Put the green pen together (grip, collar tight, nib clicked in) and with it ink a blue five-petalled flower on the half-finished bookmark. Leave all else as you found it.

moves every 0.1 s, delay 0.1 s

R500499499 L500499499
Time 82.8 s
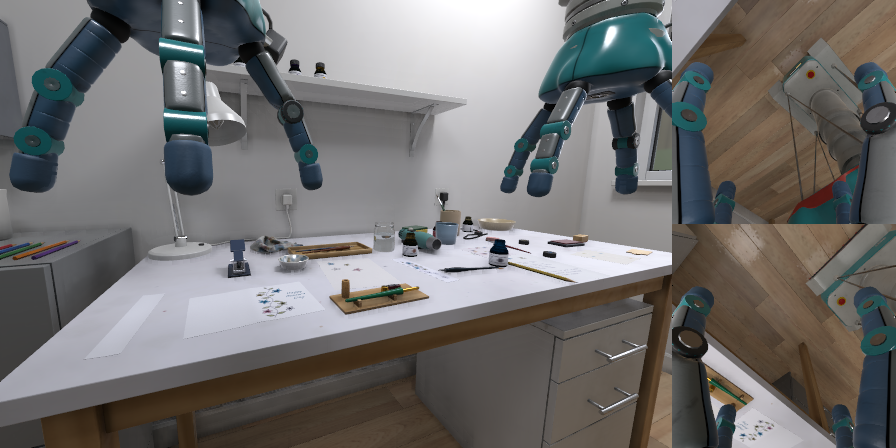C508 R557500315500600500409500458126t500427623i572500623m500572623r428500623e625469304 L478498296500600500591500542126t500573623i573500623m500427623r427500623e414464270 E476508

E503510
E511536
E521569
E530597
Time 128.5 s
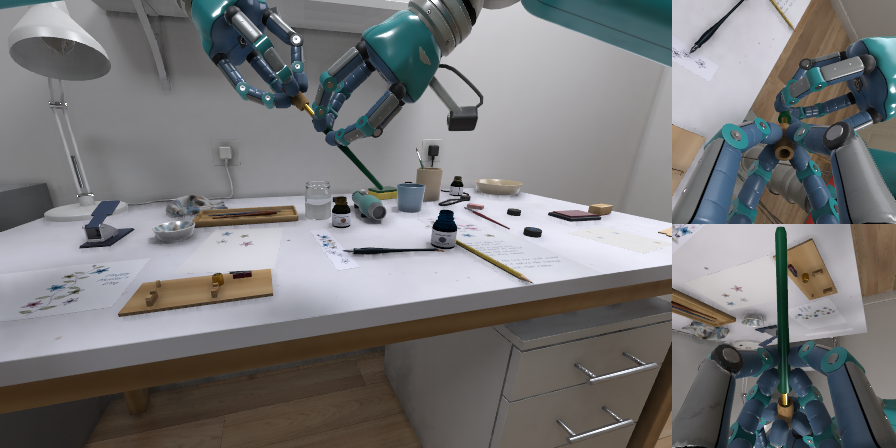C517 R499500337428567520436447444013t500488622i512500622m500514622r487500623e593494293 L487489341568572486573436523010t500512622i511500622m500489622r489500622e398475305 E506517

Ri486502493m497485492r516502491 L504503498
Ri486502493m497485492r516502491 L504503498
Ri486502492m497485492r516502491 L503502498
Ri486502492m497485492r516502491 L503502498
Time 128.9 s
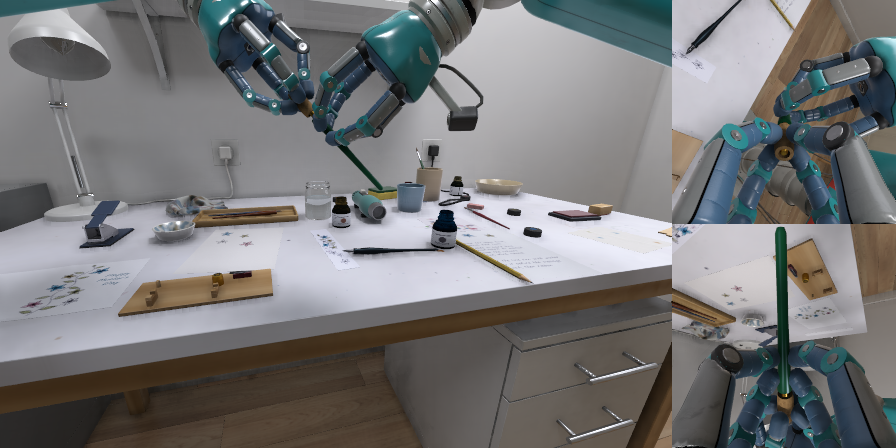C517 R499500337428567520436447444013t500488622i512500623m500514622r487500623e593494293 L488491341568572486573436523010t500512622i511500622m500489622r489500622e399476306 E506517

Ri486502492m497485492r516502491 L504503498
Ri487502492m497485492r516502491 L504503498
Ri487502492m497485492r516502491 L503502498
Ri486502492m497485492r516502491
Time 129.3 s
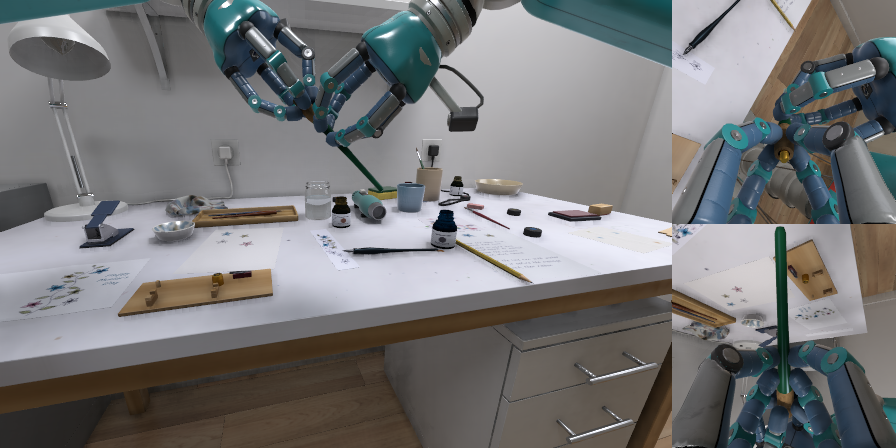C517 R499500337429567520435448444013t500488622i512500622m500514622r487500623e593494293 L490493340568572486573436523009t500512622i511500622m500489622r489500622e400477306 E506517

R500498499i486502493m497485492r516502491 L499498499
Ri486502493m497485492r516502491
Ri487502493m497485492r516502491
Ri486502493m497485492r516502491
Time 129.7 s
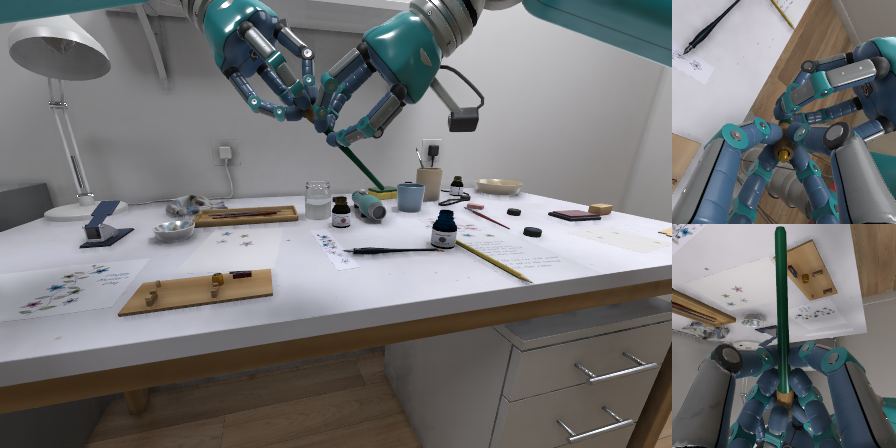C517 R499500337428567520436448444013t500488622i512500622m500514622r487500623e593494293 L490493340568572486573436523009t500512622i511500622m500489622r489500622e400477306 E506517

Ri486502493m497485492r516502491
Ri486502493m497485492r516502491
Ri486502493m497485492r516502491 Lt500496498i493500497m500507497r507500497
Ri486502492m497485492r516502491 Lt500499500i499500500m500501500r501500500
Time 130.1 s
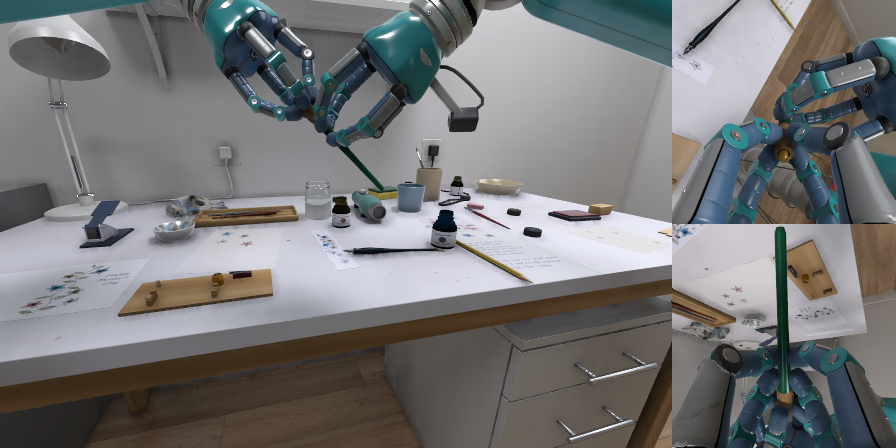C517 R499500337428567520436448444013t500488622i512500622m500514622r487500623e593494293 L490493340568572486573436523010t500512622i511500622m500489622r489500622e400477306 E506517

Ri486502492m497485492r516502491 Lt500502500i501500500m500499500r499500500
Ri486502492m497485492r516502491 Lt500503500i503500500m500497500r497500500
Ri487502493m497485492r516502491 Lt500504499i503500499m500496499r496500499
Ri487502493m497485492r516502491 Lt500505500i505500500m500495500r494500500
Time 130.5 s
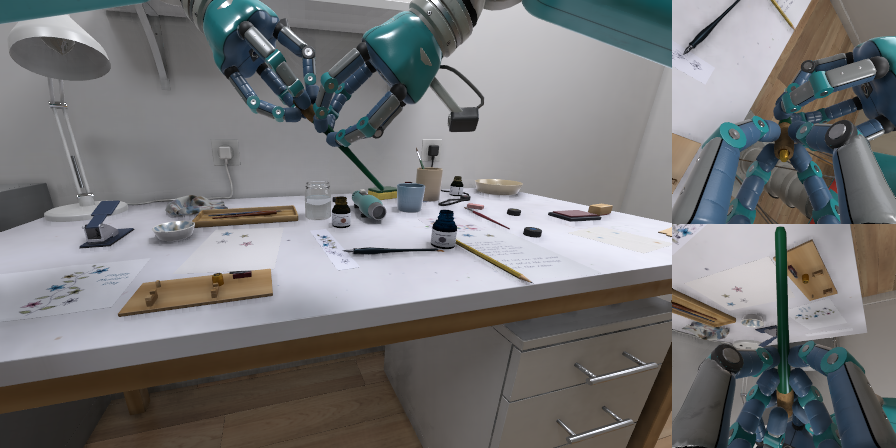C517 R499500337428567520436448444013t500488622i512500622m500514622r487500623e593494293 L490493340568572486573436523014t500514623i514500623m500487623r486500623e400477306 E506517

Ri487502492m497485491r516502491 Li505500500m500495500
Ri487502492m497485491r516502491 Lt500503501m500496501
Ri487502493m497485492r516502491
Ri487502493m497485492r516502491
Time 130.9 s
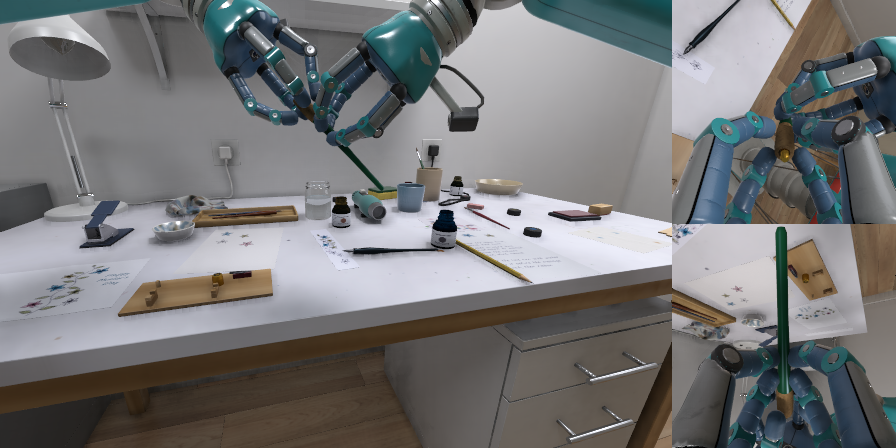C517 R499500337428567520436447444013t500488622i512500622m500514622r487500623e593494293 L490493340568572486573436523024t500519623i518500623m500482623r481500623e400477306 E506517

Ri487502493m497485492r516502491
Ri487502493m497485492r516502491 Lm500499500r499500500
Ri487502493m497485492r516502491
Ri487502493m497485492r516502491 L495493500t500504500i505500500m500495500r495500500
Ri487502493m497485492r516502491 L487484502
Ri487502493m497485492r516502491 L476475505499498502500t500504500
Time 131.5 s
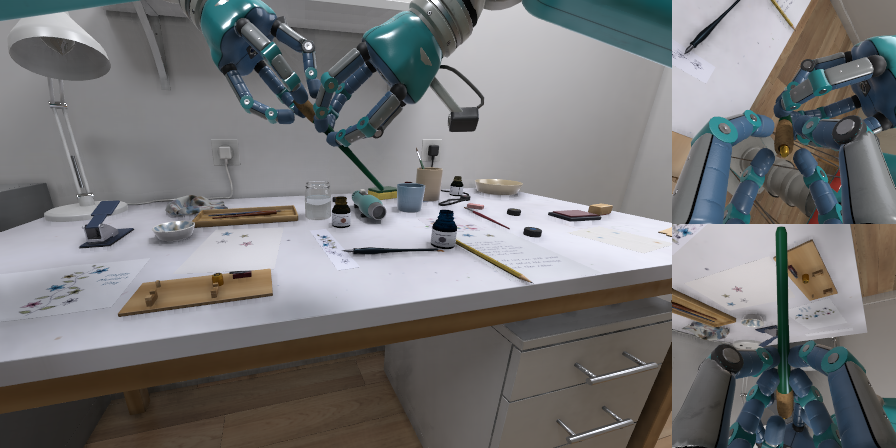C517 R499500337428567520436447444013t500488622i512500622m500514622r487500623e593494293 L488491341568572486573436523029t500521623i521500623m500479623r479500623e399477306 E506517

Ri487502493m497485492r516502491 L465469508496494506500
Ri487502493m497485492r516502491 L459478510493488511500
Ri487502493m497485492r516502491 L459501510490482517500
Ri487502493m497485492r516502491 L464522507489478520500
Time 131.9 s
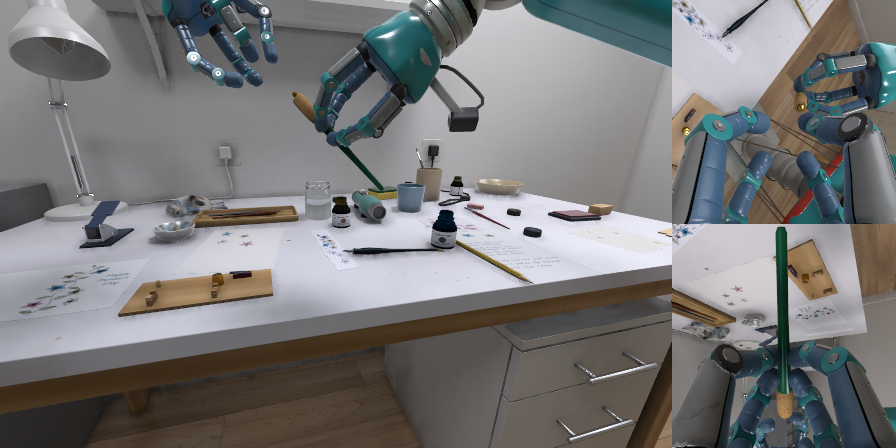C517 R499500337428567520436448444013t500488622i512500622m500514622r487500623e593494293 L473482344561579488576447537034t500524623i524500623m500476623r476500623e395469303 E506517

Ri487502493m497485492r516502491 L474532502489476521500
Ri487502493m497485492r516502491 L483537496491475521500
Ri487502493m497485492r516502491 L490538491493474521500
Ri487502493m497485492r516502491 L494539489495474520500
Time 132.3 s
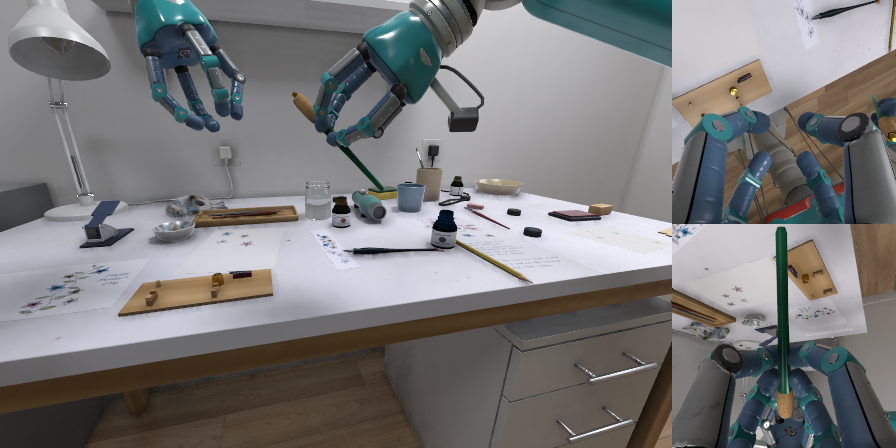C517 R499500337428567520436447444013t500488622i512500622m500514622r487500623e593494293 L462497345537592493568478570034t500524623i524500623m500476623r476500623e392466301 E506517

Ri487502493m497485492r516502491 L495539488497474519500
Ri487502493m497485492r516502491 L496539487498475517500
Ri487502493m497485492r516502491 L495538487500476516500
Ri487502493m497485492r516502491 L496536490501480513500
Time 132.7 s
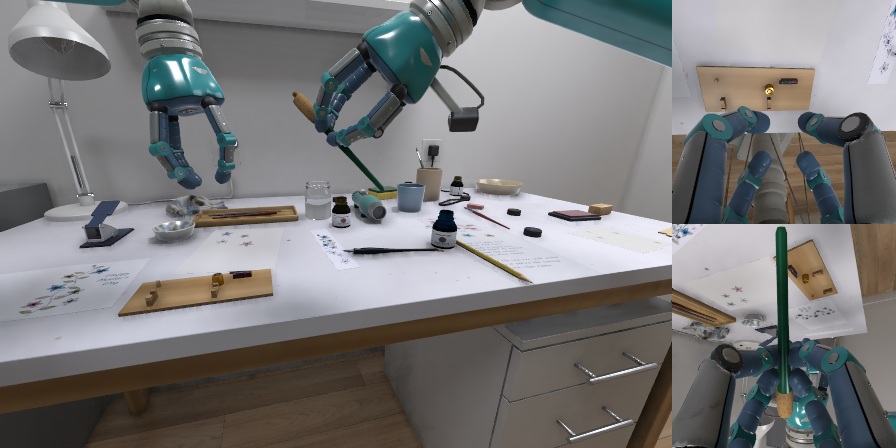C517 R499500337428567520436447444013t500488622i512500622m500514622r487500623e593494293 L459515340513599498540497592034t500524623i524500623m500476623r476500623e392467301 E506517

Ri487502493m497485492r516502491 L497533492501485510500
Ri487502493m497485492r516502491 L498527495501490506500
Ri487502493m497485492r516502491 L499520497
Ri487502493m497485492r516502491 L500512499500499501500
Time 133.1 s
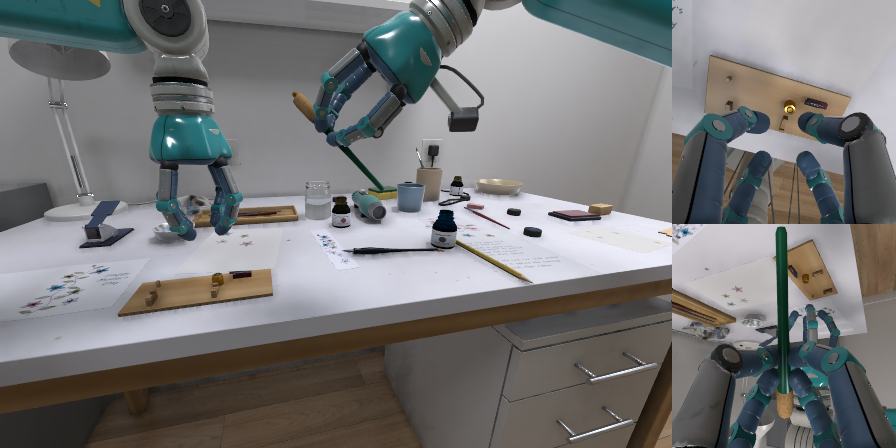C517 R499500337428567520436447444013t500488622i512500622m500514622r487500623e593494293 L458529338500600501521499598034t500524623i524500623m500476623r476500623e394471303 E506517

Ri487502494m497485492r516502491 L500505499
Ri487502494m497485492r516502491
Ri487502493m497485492r516502491
Ri487502493m497485492r516502491
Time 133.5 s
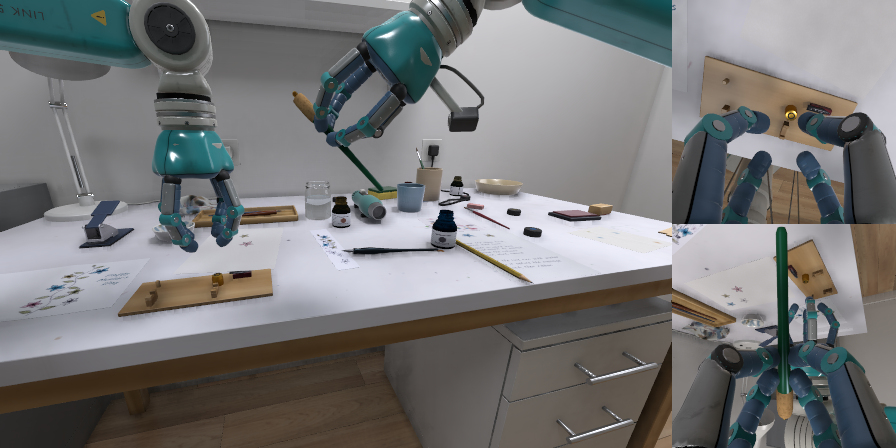C517 R499500337428567520436448444013t500488622i512500623m500514622r487500623e593494293 L458531337500600500521500598034t500524623i524500623m500476623r476500623e395473303 E506517

Ri487502493m497485492r516502491
Ri487502493m497485492r516502491
Ri487502493m497485492r516502491 L501505500
Ri487502493m497485492r516502491 L502515501500503499500
Ri487502493m497485492r516502491 L502524502500504499500
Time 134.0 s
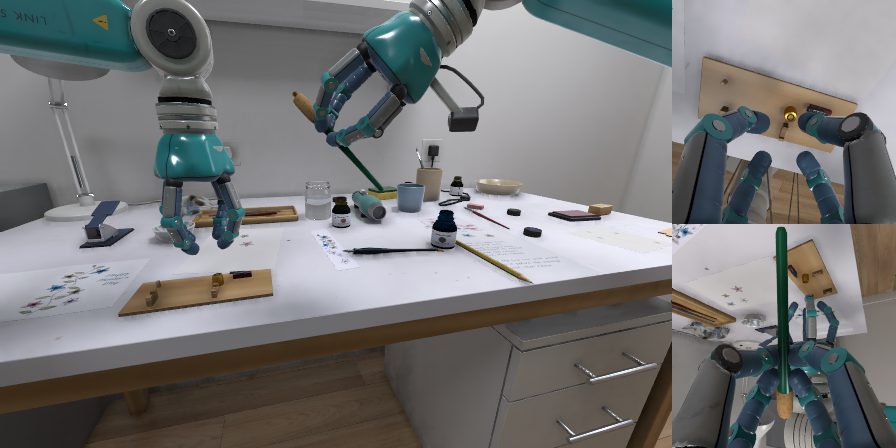C517 R499500337428567520436448444013t500488622i512500622m500514622r487500623e593494293 L458533338500600500521500598034t500524623i524500623m500476623r476500623e395473303 E506517

Ri487502493m497485492r516502491 L501526502500504500500
Ri487502493m497485492r516502491 L501523500
Ri487502493m497485492r516502491 L500518499
Ri487502493m497485492r516502491 L500510499
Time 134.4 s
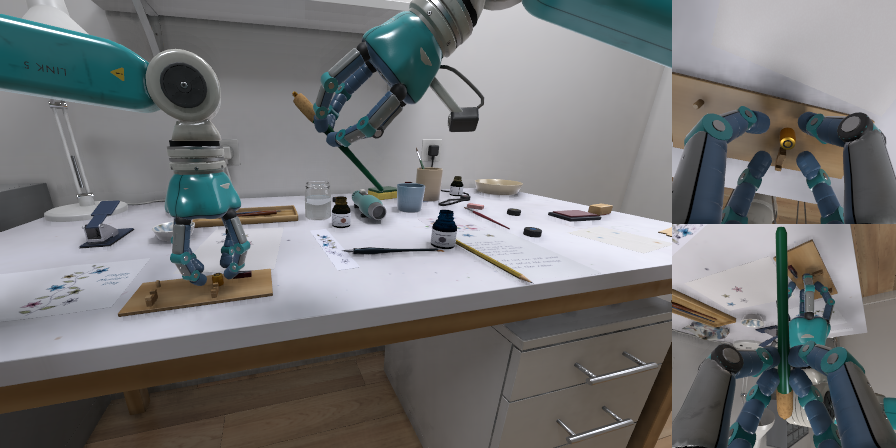C517 R499500337428567520436447444013t500488622i512500622m500514622r487500623e593494293 L458544338500600500526500597034t500524623i524500623m500476623r476500623e396479304 E506517

Ri487502493m497485492r516502491 L500504499
Ri487502493m497485492r516502491
Ri487502493m497485492r516502491 L500500499
Ri487502493m497485492r516502491
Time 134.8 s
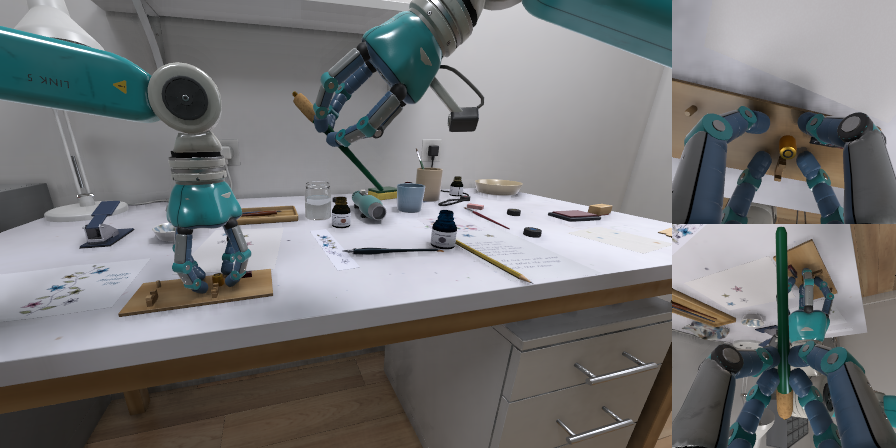C517 R499500337428567520436448444013t500488622i512500622m500514622r487500623e593494293 L458546339500600500526500597034t500524623i524500623m500476623r476500623e396480304 E506517

Ri487502493m497485492r516502491 L500499499
Ri487502493m497485492r516502491 L500498499
Ri487502493m497485492r516502491 Lt500492500i493500500m500508500r508500500
Ri487502493m497485492r516502491 Lt500488500i489500500m500511500r511500500
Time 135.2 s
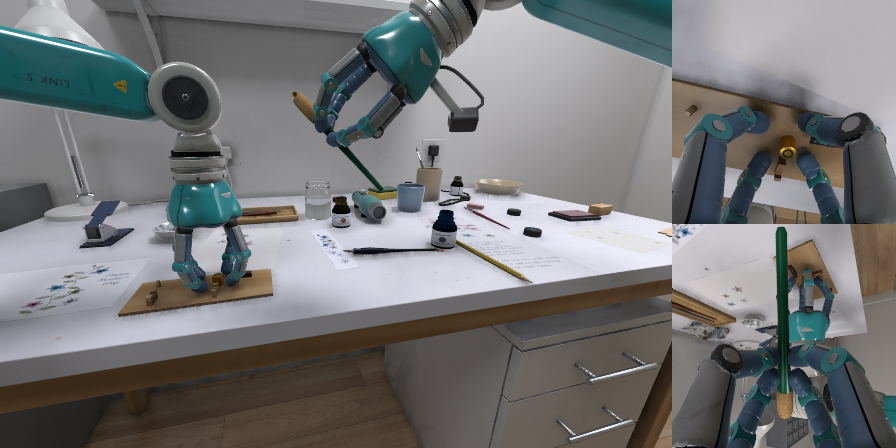C517 R499500337428567520436447444013t500488622i512500622m500514622r487500623e593494293 L458546339500600500526500597034t500524623i524500623m500476623r476500623e396480304 E506517

Ri487502493m497485492r516502491 L500498499t500488500i489500500m500512500r511500500
Ri487502493m497485492r516502491 Lt500497498i496500498m500505498r504500498
Ri487502493m497485492r516502491 Lt500492496i488500494m500512494r512500494
Ri487502493m497485492r516502491 Lt500487493i482500490m500518489r518500490
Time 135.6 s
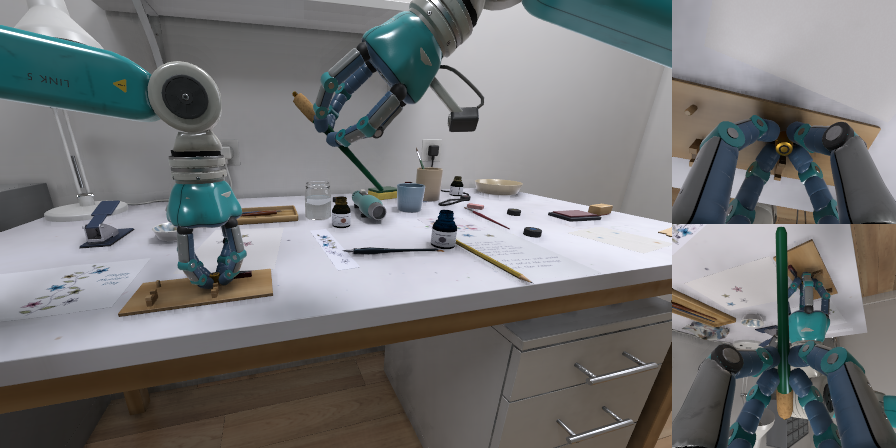C517 R499500337428567520436447444013t500488622i512500622m500514622r487500623e593494293 L458546339500600500526500597013t500513622i514500622m500487622r486500622e396480304 E506517

Ri487502493m497485492r516502491 Lt500490496i488500495m500513494r513500494
Ri487502493m497485492r516502491 Lt500492497r511500495
Ri487502493m497485492r516502491 Lr511500495
Ri487502493m497485492r516502491 Lt500492496m500512494r512500494
